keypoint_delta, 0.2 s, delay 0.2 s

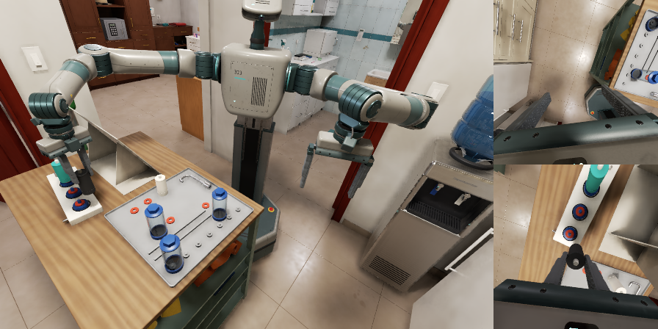R -538 547 610, 0 100 0, 45 0 89, 41. L 268 429 489, 0 100 0, -97 0 24, 128. Base. Camera 727, 5 60 80, 100 -8 0

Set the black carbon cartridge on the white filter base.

R409512544502500508495500494 L500500500 B500500500
